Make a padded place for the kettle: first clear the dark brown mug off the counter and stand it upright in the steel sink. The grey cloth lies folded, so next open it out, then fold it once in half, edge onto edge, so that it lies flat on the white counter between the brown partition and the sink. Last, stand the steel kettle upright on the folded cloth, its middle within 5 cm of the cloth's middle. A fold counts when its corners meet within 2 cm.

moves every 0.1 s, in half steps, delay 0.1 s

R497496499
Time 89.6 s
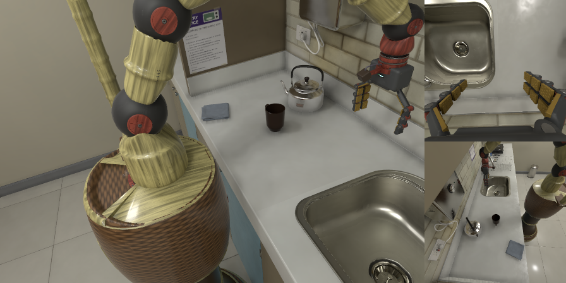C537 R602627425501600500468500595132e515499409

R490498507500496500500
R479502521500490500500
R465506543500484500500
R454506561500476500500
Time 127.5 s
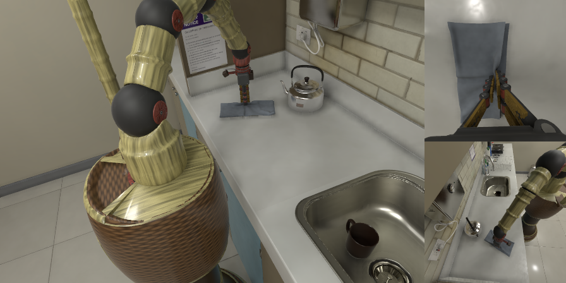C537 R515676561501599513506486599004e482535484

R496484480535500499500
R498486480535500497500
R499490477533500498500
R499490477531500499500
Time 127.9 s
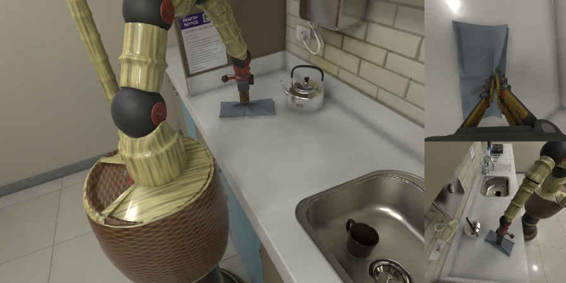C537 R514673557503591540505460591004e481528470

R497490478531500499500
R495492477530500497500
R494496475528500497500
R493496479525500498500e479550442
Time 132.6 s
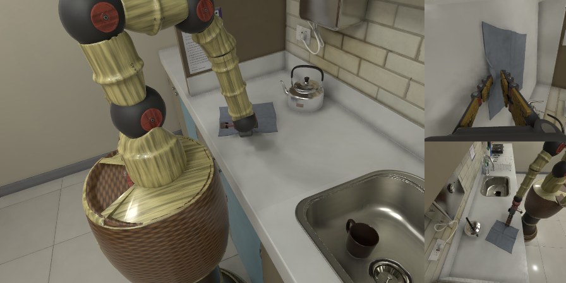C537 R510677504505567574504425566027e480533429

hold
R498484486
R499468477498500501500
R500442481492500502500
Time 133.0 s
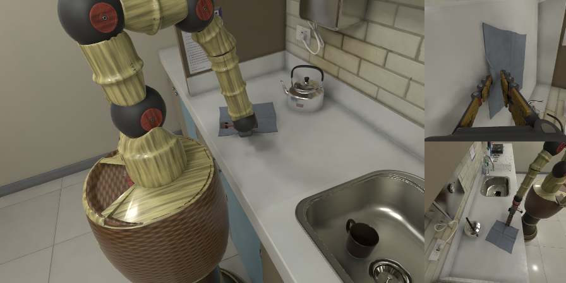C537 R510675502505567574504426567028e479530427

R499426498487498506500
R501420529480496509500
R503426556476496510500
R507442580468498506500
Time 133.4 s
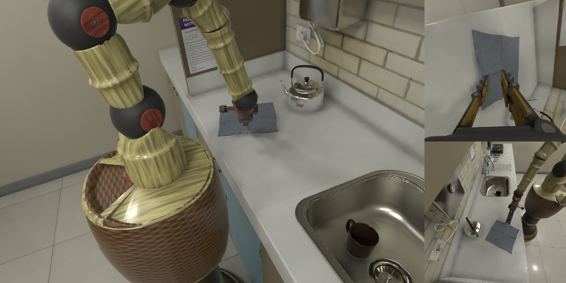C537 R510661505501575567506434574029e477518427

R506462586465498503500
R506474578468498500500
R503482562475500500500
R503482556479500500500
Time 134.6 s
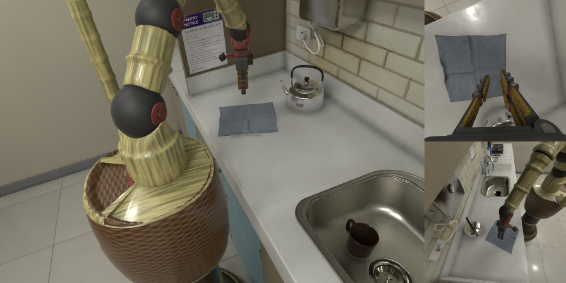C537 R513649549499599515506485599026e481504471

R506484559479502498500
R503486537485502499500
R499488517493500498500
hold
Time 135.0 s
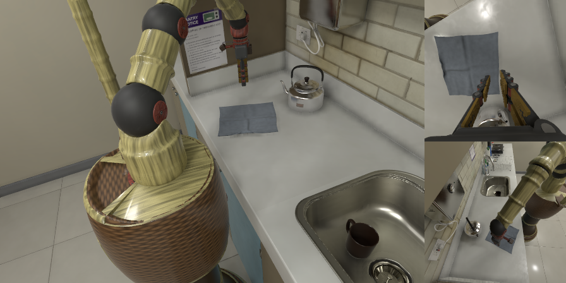C537 R515646561500600499506501600026e480516482

hold
hold
R500514500
R500532500503500501500
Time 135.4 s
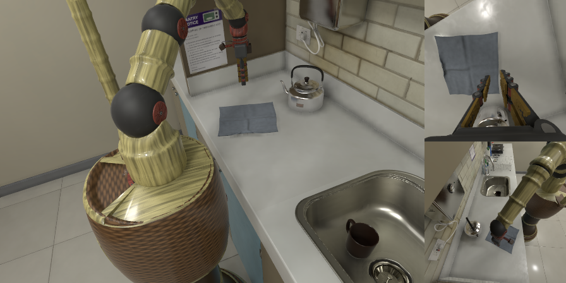C537 R515646561501600500506500600026e480516482

R499552498
R501562497504500501500
R499574498
R499576498506502498500
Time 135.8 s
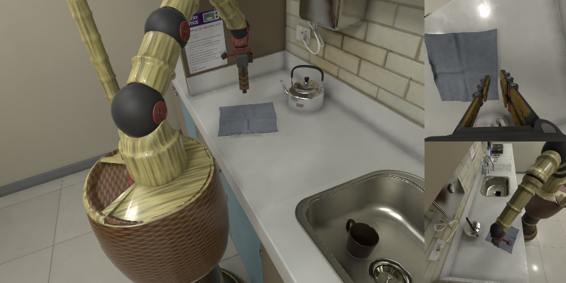C537 R515659562500600501506499600026e482522485

R499568498
R499554496
R499538498
R499528496
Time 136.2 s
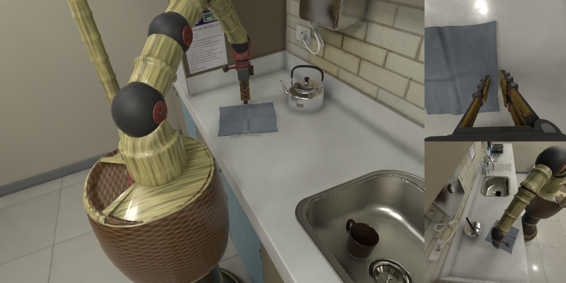C537 R515673562500600503507497600026e483531489

R499512496
hold
hold
hold
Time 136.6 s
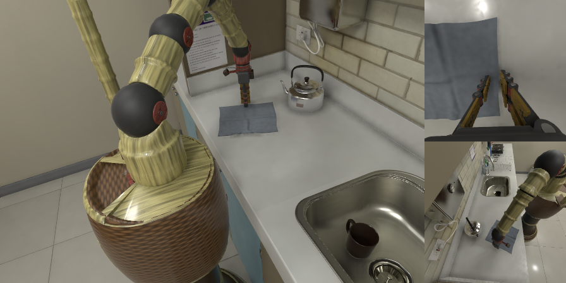C537 R515676562500600503507497600026e484534490

hold
R499498498
R499502498
R499506496
R497506497
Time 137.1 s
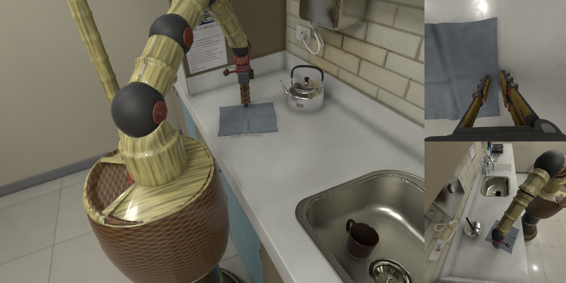C537 R515677562500600503507497600026e484534490

R497504499
R499496496
R499496496
hold
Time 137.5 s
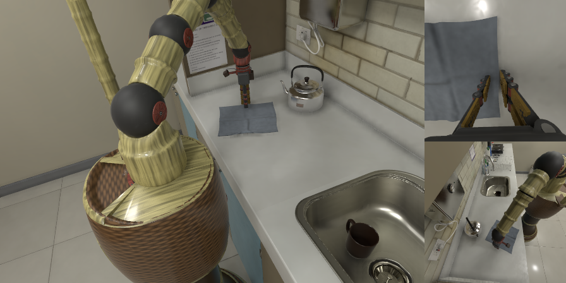C537 R515678562500600503507497600025e484535490

hold
hold
hold
R499496498503500501475
hold
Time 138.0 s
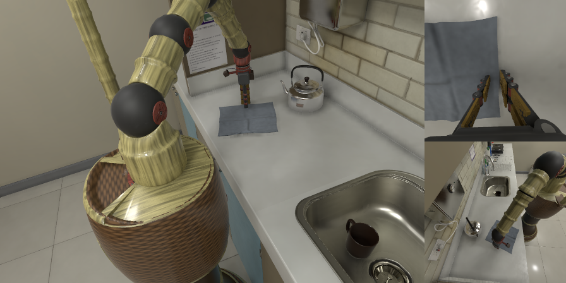C537 R515678562500600503507497600026e484535490

R499498496500500500500
R497498497
hold
hold
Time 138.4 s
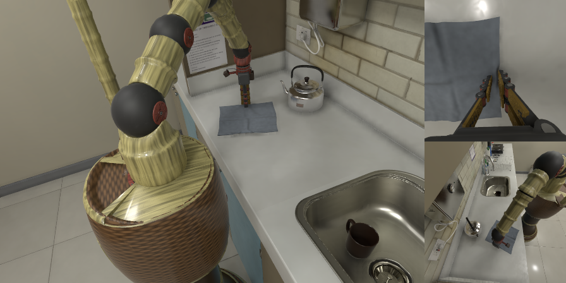C537 R515678562500600503507497600007e484535490

hold
hold
hold
hold
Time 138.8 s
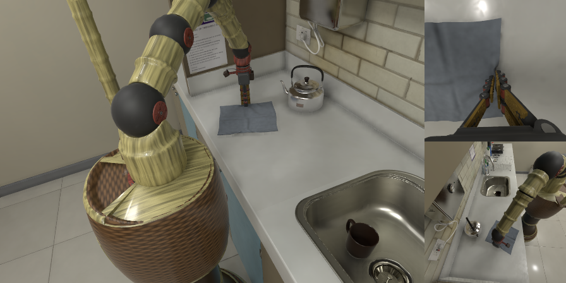C537 R515678562500600504507497600003e484535490

hold
hold
R499498498
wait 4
R497488490515500500500
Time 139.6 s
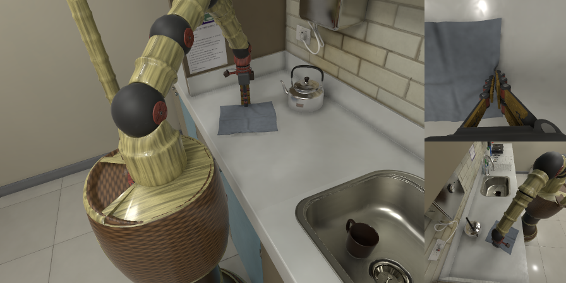C537 R515678562500600504507497600003e484535490

R495478483529500499500
R495474477537500497500
R495476477535500497500
R496484480529500499500
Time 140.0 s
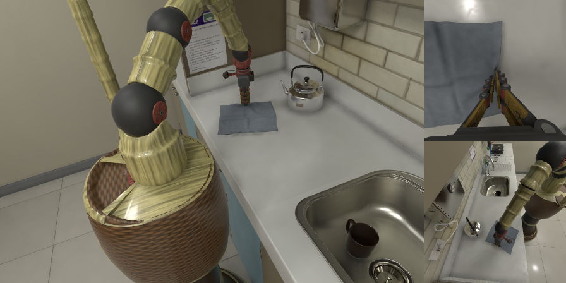C537 R515675560501598521506479598003e485525485

R500490485523500499500
R500494487520500498500
R500492485520500498500
R498492480523500499500
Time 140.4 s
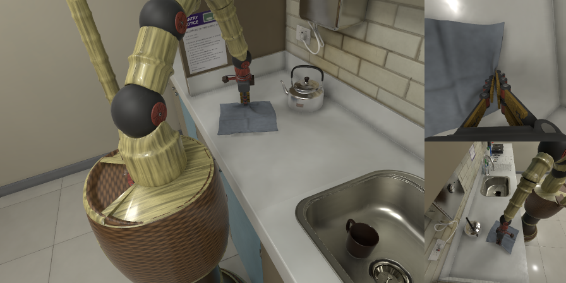C537 R515673557503593538506462592003e486521479

R495492478523500499500
R494496475523500499500
R494498475527500498500
R493500473531500499500
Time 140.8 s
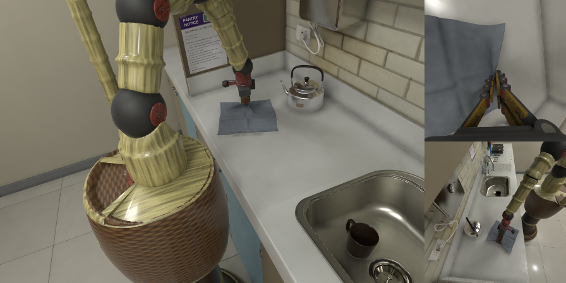C537 R515672553504584554506446584003e481529460

R495498466528500497500e488542443
R495496459522500497500
R495498451515500500500
R494500441510500499500
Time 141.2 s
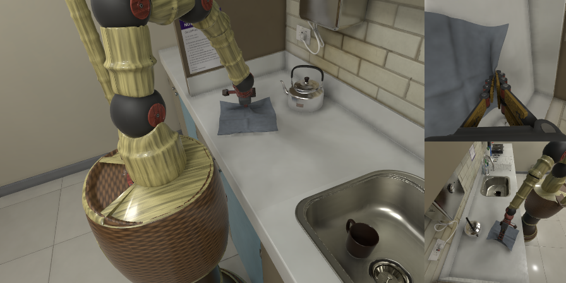C537 R514671547505573568505432573003e478534450

R491498433508500499500
R491496433508500499500
R494496443506500500500
R495496458504500501500
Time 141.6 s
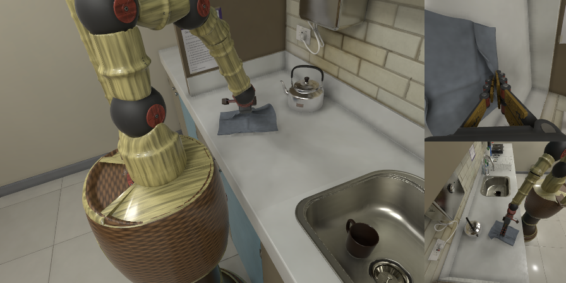C537 R513671534506568573505427568003e476534440

R497498476
hold
hold
Re532484536
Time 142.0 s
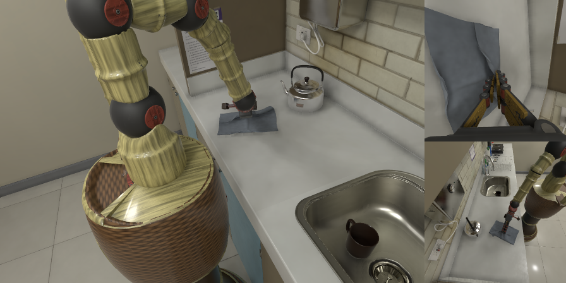C537 R513671529505567574505426567003e476534437

R499494496502500499500
hold
R499496496
hold
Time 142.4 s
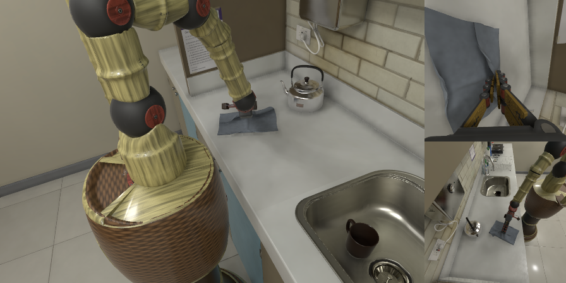C537 R513671529505567574505426567003e477533438

R497496490
R496496474
R495498458
R495498445
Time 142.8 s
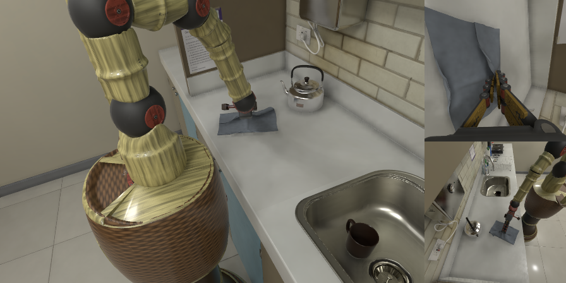C537 R513671526505567574505426567003e477533437

R496498440
R495498439500498500500
R494502441
R495508445
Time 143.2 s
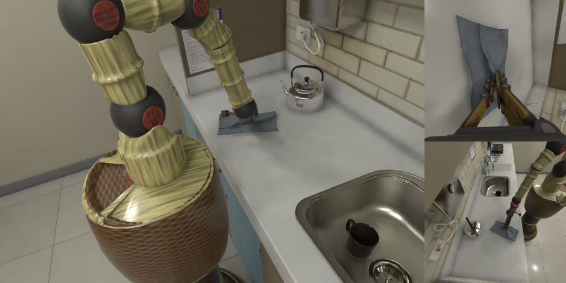C537 R512672514505567574504425567003e477531431

R496516453
R497518470
R496516482
hold
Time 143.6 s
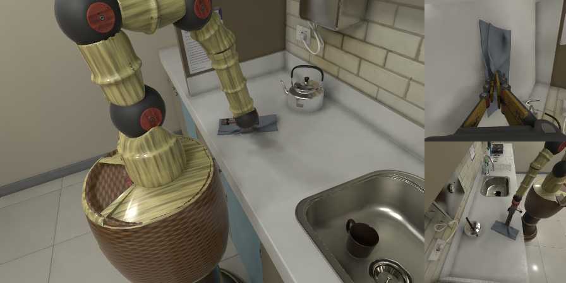C537 R511676505505567574504426567003e480532428

hold
hold
R498488488
R499484477
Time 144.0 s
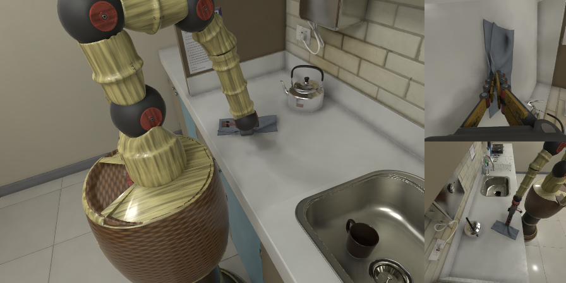C537 R511676504505567574504426567003e480532428

R497486472
R496492474
R497496484
hold
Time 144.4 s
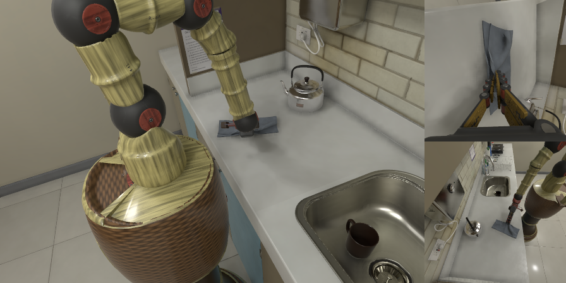C537 R511674499505567574504426567003e479530425

hold
hold
hold
hold
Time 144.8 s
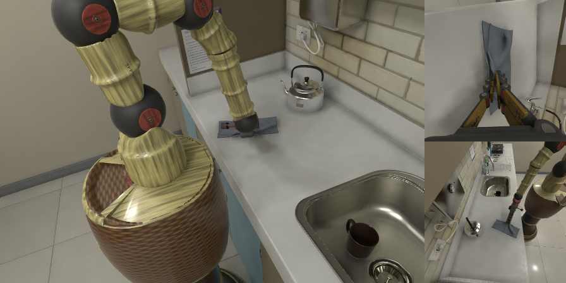C537 R511674499505567574504426567003e480530425

R499496496500500500525
hold
hold
hold
R499496498502500499500
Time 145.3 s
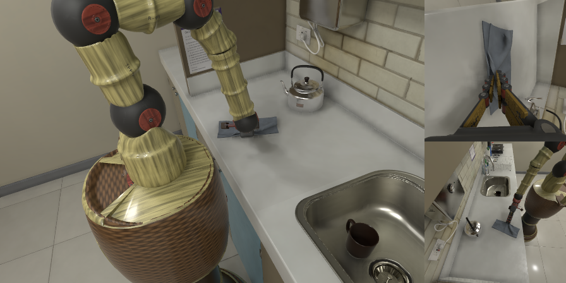C537 R511674499505567574504426567010e480530425

hold
hold
hold
hold
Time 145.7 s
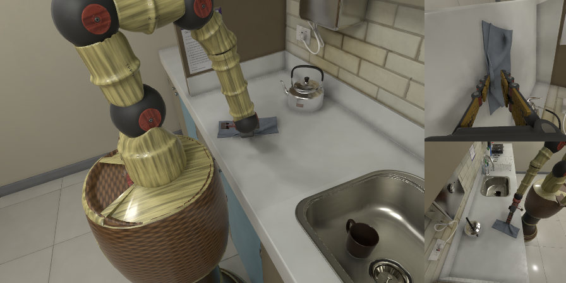C537 R511674499505567574504425567028e480530425

hold
R498484486
R500466475498498501500
R512444484487490506500
R523432501475480512500
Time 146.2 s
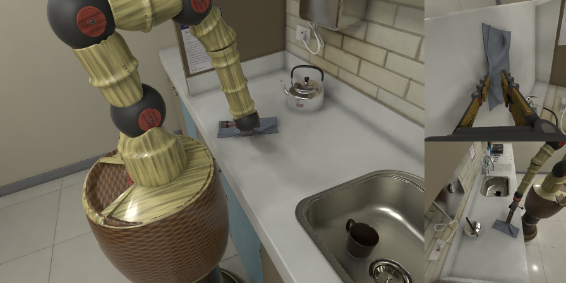C537 R511668496502569572503428569028e480523423

R536436520466476511500
R541450531463476508500
R541460535463478501500
R537468530463482495500
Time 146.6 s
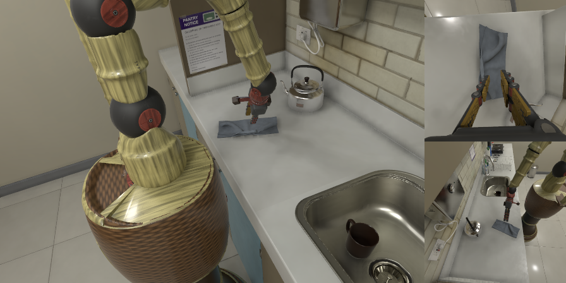C537 R519658501488583554496445583028e486510430

R531474526465484488500
R529476526466484486500
R530478528466484486500
R534480527467486488500
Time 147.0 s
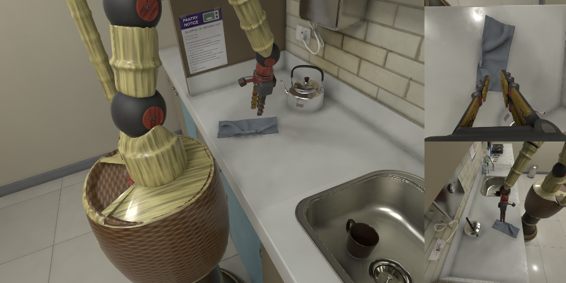C537 R526653507490595530482469593028e491501443

R536482526467486488500
R533480525469486487500
R528482521473488488500
R516486512482492491500
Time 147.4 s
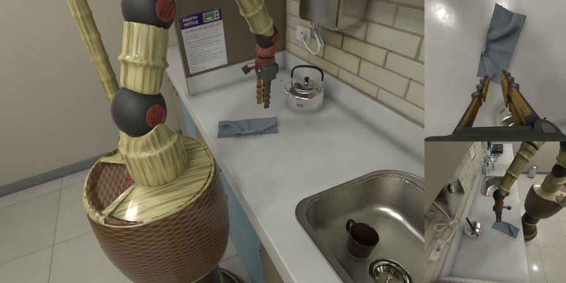C537 R534650514498600504469496595028e491502456

R505492503492496494500
R501494497
hold
hold
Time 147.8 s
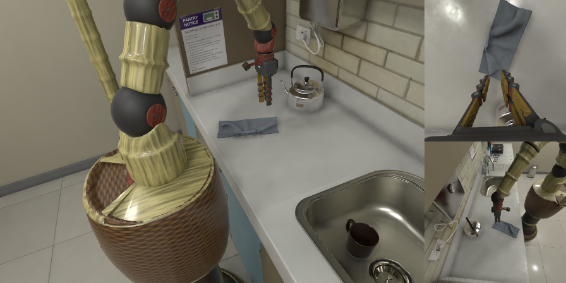C537 R535649515500600500468500595028e490503457

hold
R497498499
hold
R497506497500494500500
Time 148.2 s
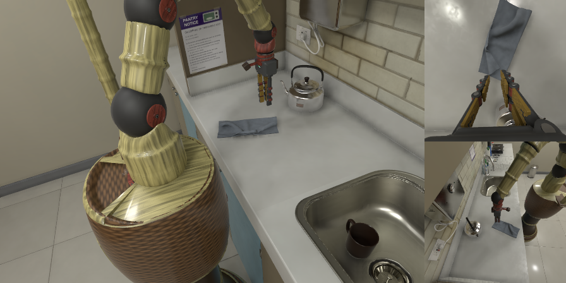C537 R535649515500600500468500595028e490503457

R497524499500480500500
R497548499501462502500
R499568503501444502500
R496578501500444500500
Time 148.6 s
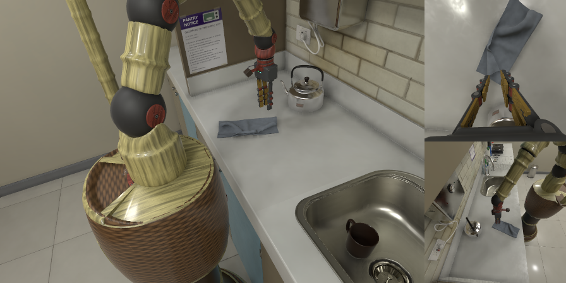C537 R534659515499600500444500583028e493510462

R496574501502456499500
R497558499502474499500
R496542495
R497524497
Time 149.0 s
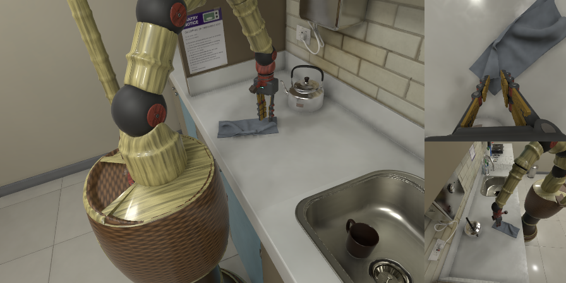C537 R534673516500600499428500569028e497519466

R497508497
hold
R499496498
hold
R499498498
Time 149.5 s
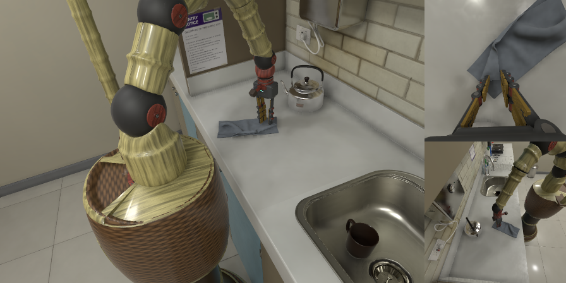C537 R534675516500600500428500569028e497520467

R499502498
R499504496
R499506496
R499504498
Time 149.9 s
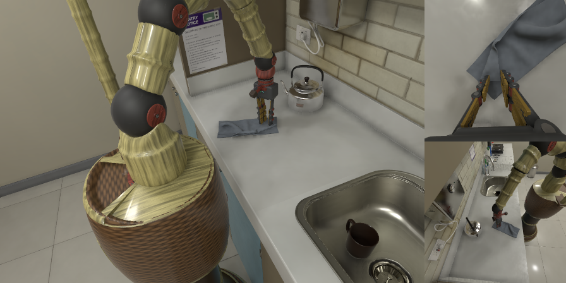C537 R534676516500600500428500569028e497521467

R499506498
R497506497
R499494496
hold
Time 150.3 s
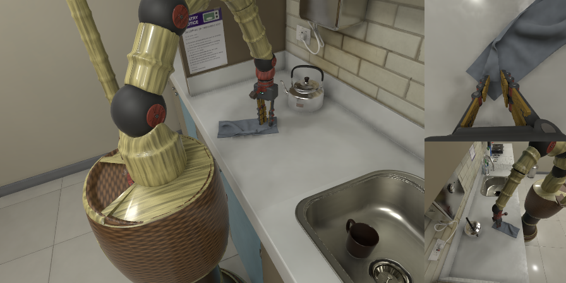C537 R534677516500600500428500569028e498522468

hold
hold
hold
hold
R497498497500500500490
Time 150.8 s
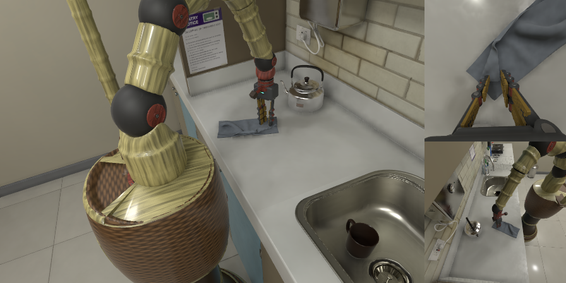C537 R534677516500600500428500569028e497521468

R497496499500500500490
R497496499500500500490
hold
hold
R499496496500500500490
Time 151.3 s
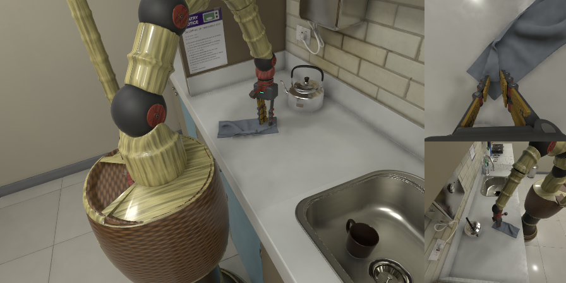C537 R534677516500600499428500569023e497521468

R499496496500500500490
R499496498502500499491
R499496498502500499491
hold
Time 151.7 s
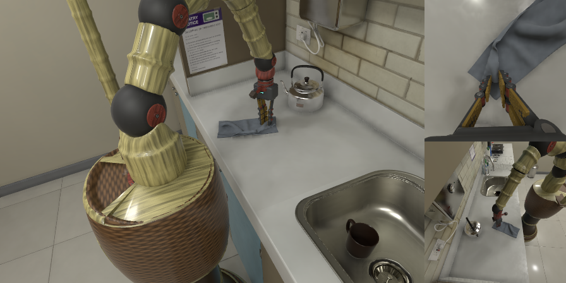C537 R534677516500600500428500569017e497521467

hold
R497496497500500500494
R497496497500500500495
hold
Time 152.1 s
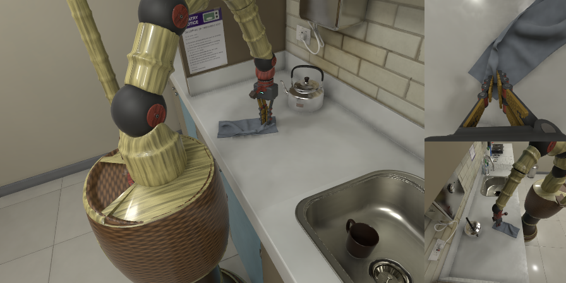C537 R534677516500600500428500569008e497521467

R499496498
hold
hold
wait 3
R501486489514510504500
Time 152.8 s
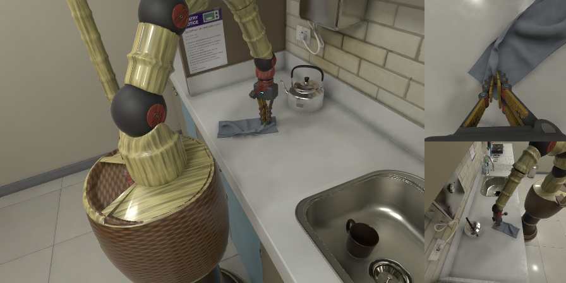C537 R534677516500600500428500569006e497521467

R505474482530522507500
R510470472537530509500
R511474469538532513500
R513484469538532515500
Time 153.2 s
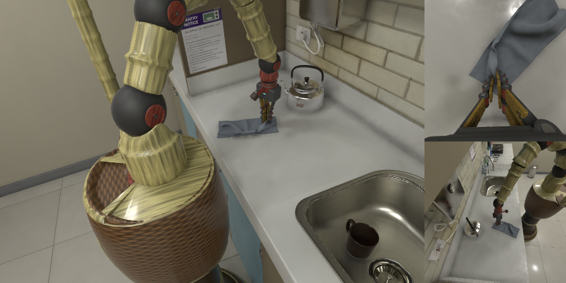C537 R535672512496598520440482578006e501515455

R515488468536532516500
R514496466536532520500
R516500465536534522500
R518510463534532523500
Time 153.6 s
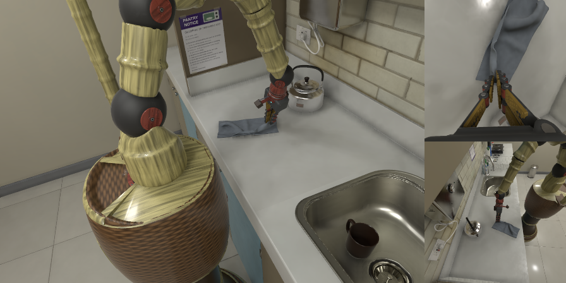C537 R538671506492590543461457581006e503518444

R518514465533530523500
R514520470525526519500
R509522476513518515500
R504512486504508507500
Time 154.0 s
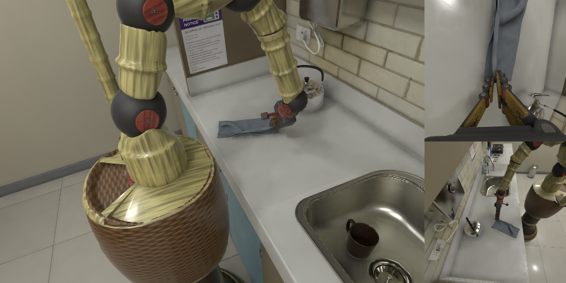C537 R542675500490576564487435575005e509528433

R500502494501504502500
hold
hold
hold
